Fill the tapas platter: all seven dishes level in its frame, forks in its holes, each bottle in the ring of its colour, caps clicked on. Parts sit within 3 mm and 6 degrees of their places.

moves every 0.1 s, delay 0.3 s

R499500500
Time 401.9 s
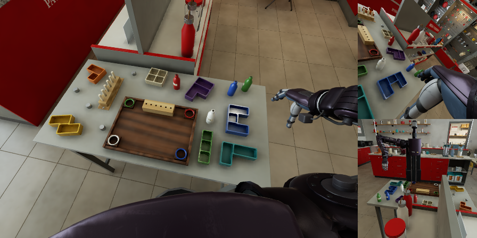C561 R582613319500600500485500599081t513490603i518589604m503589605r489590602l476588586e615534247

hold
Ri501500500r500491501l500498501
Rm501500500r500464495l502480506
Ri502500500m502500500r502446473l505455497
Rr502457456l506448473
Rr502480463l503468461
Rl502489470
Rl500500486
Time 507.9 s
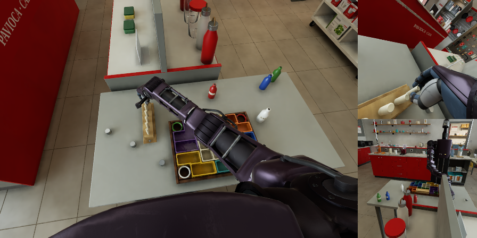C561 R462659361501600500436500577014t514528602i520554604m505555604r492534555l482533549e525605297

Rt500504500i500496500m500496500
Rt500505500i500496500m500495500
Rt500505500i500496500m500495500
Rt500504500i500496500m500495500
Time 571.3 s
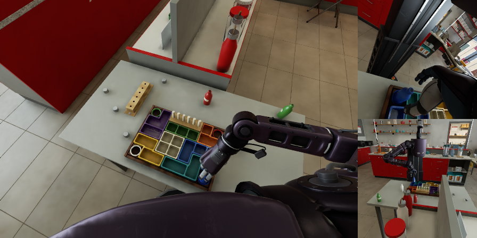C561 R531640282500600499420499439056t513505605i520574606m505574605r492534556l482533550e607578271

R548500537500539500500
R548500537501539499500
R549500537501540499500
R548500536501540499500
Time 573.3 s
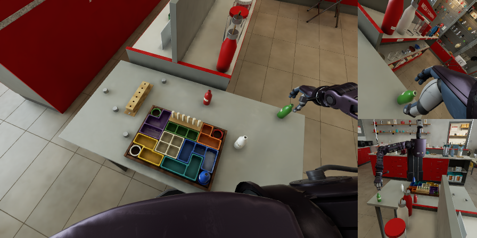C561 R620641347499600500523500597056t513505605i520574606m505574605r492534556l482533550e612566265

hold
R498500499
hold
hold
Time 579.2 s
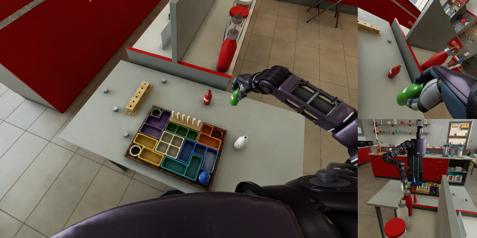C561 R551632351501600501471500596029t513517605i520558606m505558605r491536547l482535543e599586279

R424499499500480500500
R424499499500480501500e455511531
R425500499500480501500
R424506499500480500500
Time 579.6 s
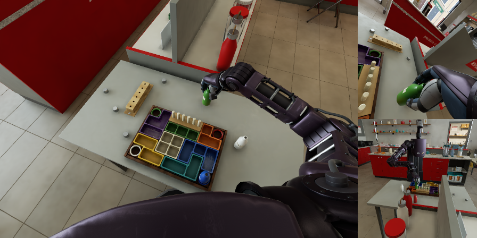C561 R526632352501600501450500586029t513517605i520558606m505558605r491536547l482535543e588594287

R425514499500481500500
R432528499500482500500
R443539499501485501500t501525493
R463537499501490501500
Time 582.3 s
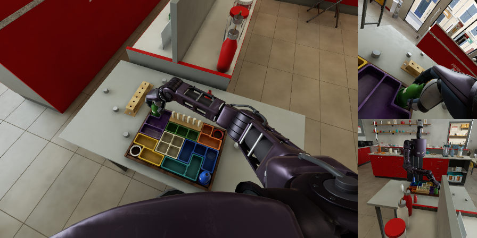C561 R474657351499600500415499553029t512517605i520558606m504558605r491536547l482535543e547605300

Rt501519495i499490497m500491496
Rt500506499i500497499m500497499
Rt500499500i500501500m500501500
Rt500497500i500503500m500503500
Rt500495500i499505500m500505500
Rt500486499i500517499m500516499r500500503l500498502
Rt500490500i500514500m501514500r500499503l500499502
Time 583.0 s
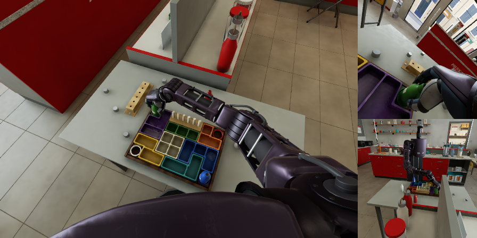C561 R474657351499600501415499553032t512515605i520559606m504559605r491536547l482535543e547605300

Rt500495500i500509500m501509500r500498506l500498505
Ri500501500m501502500r500499503
Rr500500503l500500502
Rm500499500r500500502l501500501
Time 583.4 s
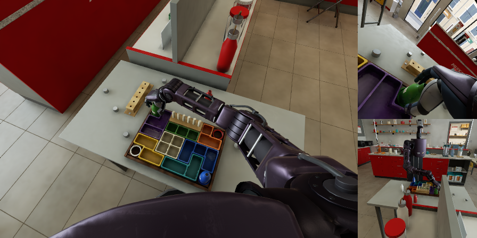C561 R474658351499600501415499553058t512504604i520574606m505574605r492535550l482534545e547605300

Rl501500501
Rr500500502l501499502
Rl500500502
R499495499r500500501
R499487499
R500474500
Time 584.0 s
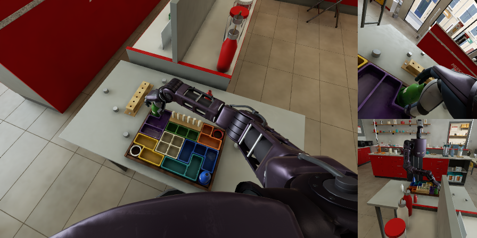C561 R474658351499600501415499553056t512505605i520574606m505573605r492534555l482532549e547605300

R501460500
R511458503
R526468507
R546484513499500499500
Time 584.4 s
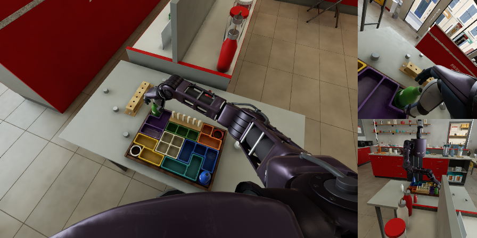C561 R474649351499600501415498553056t512505605i520574606m505573605r492534555l482533550e549603301

R561493518
R568498521
R571500521
R571500521
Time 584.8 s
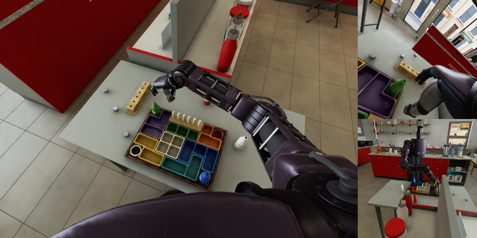C561 R489640356499600500415499553056t512505605i520574606m505573605r492534555l482533550e561598302

R572500522
R567503520500500499500
R561509518
R544514513
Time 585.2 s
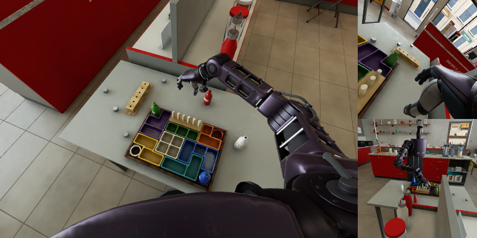C561 R513640363499600500415499553056t512505605i520574606m505573605r492534555l482533550e572594300

R525516508
R509512503
R502507500
hold
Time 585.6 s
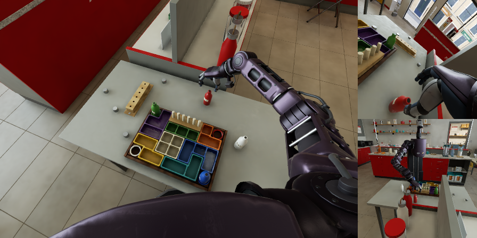C561 R535645370499600500415500553056t512505605i520574606m505573605r492534555l482533550e578591298

hold
hold
R498503499
R498507499
R499515498
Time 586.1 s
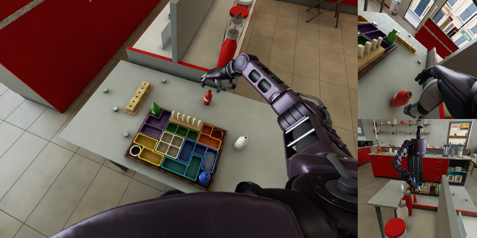C561 R536647371500600500415500553056t512505605i520574606m505573605r492534555l482533550e577592298

R500521498
R500525499
R499524499
R499519499
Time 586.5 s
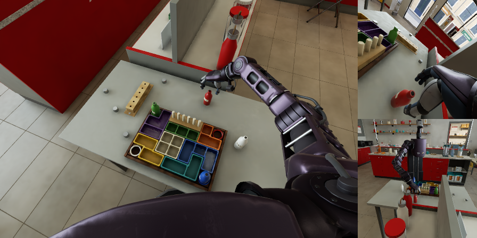C561 R536652370500600500415500553056t512505605i520574606m505573605r492534555l482533550e575594298

R499513499
R500506499
hold
hold
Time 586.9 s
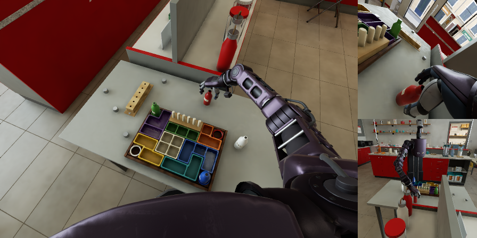C561 R536660370500600500415500553056t512505605i520574606m505573605r492534555l482533550e571597299

Rt500505500i500496500m500495500
hold
Ri500496500m500495500
Rt500504500i500495500m500495500
Rt500504500m500495500
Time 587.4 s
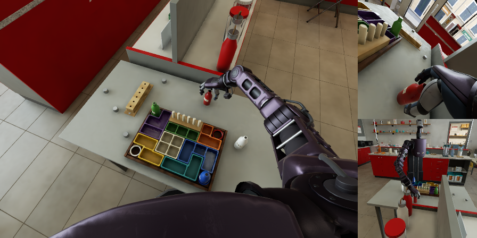C561 R536661370500600500415500553052t512507605i520572606m505571605r492534555l482533550e571597299

Rt500504500i500495500m500495500
Rt500504500i500495500m500495500
Rt500504500i500495500m500495500
Rt500504500i500495500m500495500
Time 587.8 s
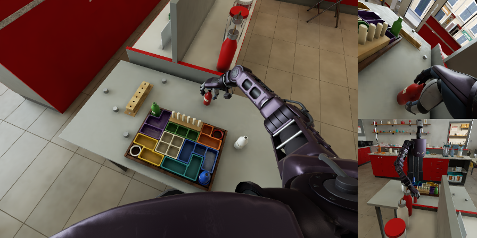C561 R536661370500600500415500553041t512512605i520567606m505565605r492534555l482533550e571597299

Rt500504500i500494500m500495500
Rt500499500i500494500m500501500
Rt500502500i500499500m500499500
Rt501512498i499496499m500495498r500500499l500500499
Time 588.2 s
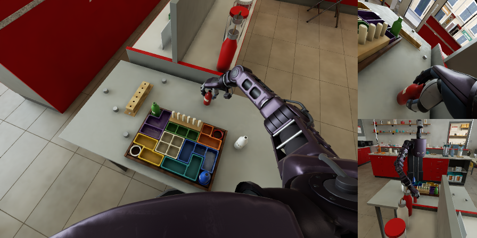C561 R536661370500600500415500553033t512515605i520561606m505560605r492534555l482533550e571597299

Rt502521495i499492498m500490497r500500497l501500498
Rt502518496m500491497
Rt502519495i499490497m500490497l501500498
R499495498i499489497m499489497r500500498l501500498
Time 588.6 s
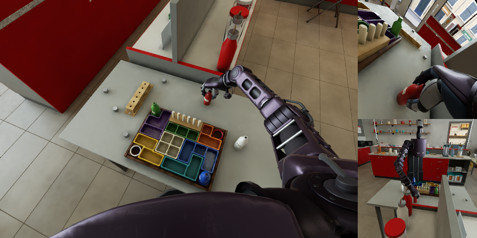C561 R536661370500600500415500553030t512517605i520559606m505559605r492534554l482533549e571597299

R499488497t501519495r500500498e511494499
R501475489t501520495r500500498l500500498
R504460474r500500498l500500498
R506457454t502522494i498489497m500489496r500500498
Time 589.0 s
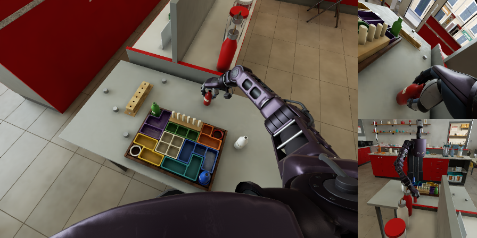C561 R536659370500600500415500553029t513517604i520558605m505559605r492534552l483533547e572596298

R508466437t502525493i498488497m500488496r500500498l500500498
R509481427i498487496m500488495r500501498
R509492425l500501499
R508500431
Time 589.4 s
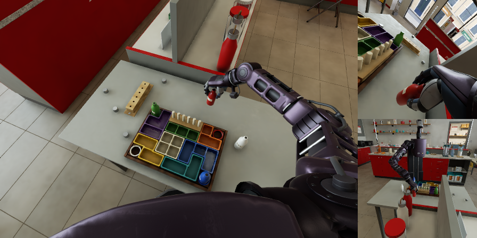C561 R538645356501600501415500553029t512517604i520558605m505559606r492534549l482533545e590590288

R507506439
R505510455i498488497r499501499l500501499
R502512475
R500510490
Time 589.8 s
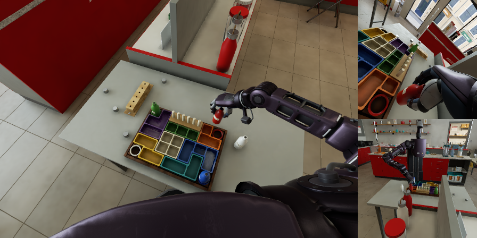C561 R542644330500600501415500553029t512517605i520558605m505558605r492535548l482534544e605582272

hold
hold
hold
hold
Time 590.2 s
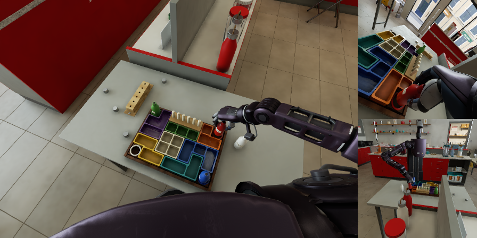C561 R543648323500600500415500553029t512517605i520558605m505558605r491536547l482535543e607580269

hold
R499500500
R498500501
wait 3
R499502499
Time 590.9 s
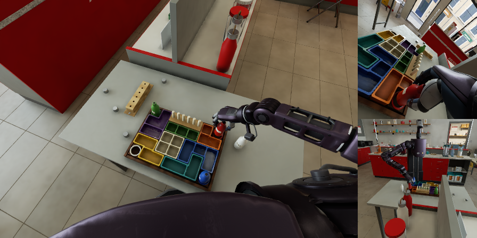C561 R543648323500600500415500553029t512517605i520558605m505558605r491536547l482535543e607581269

R500505499501500500500
R500510499
R500514499
R499516500
R499515500
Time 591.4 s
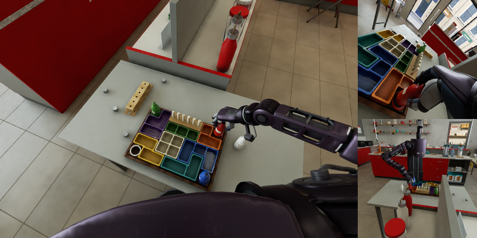C561 R543650323500600501415500553029t512517605i520558605m505558605r491536547l482535543e606581269

R499511500
R499508499
hold
hold
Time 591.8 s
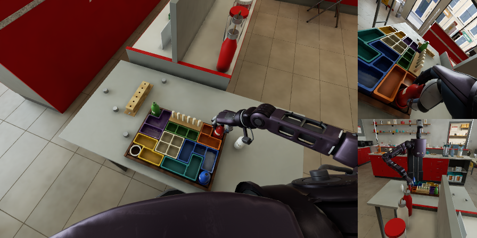C561 R543655323500600501415500553029t512517605i520558605m505558605r491536547l482535543e605584268

hold
Rt501513497i499494498m500494498
Rt501500500i500499500m500499500
Rt500498500i500502500m500502500
Rt500496500i500504500m500504500
Rt500491500i500512500m500511500r500500501l500500501
Rt500488500i500515500m500516500r501498503l501498502
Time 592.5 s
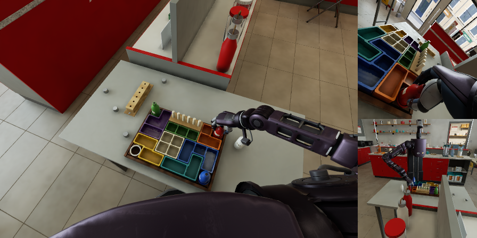C561 R543657323500600501415500553030t512516605i520559605m505559605r491536547l482535543e605585268

Rt500492500i500511500m500511500r500499505l500499504
Rt500497500i500504500m500505500r500499503l500499503
hold
Rm500499500r500500502l500500501
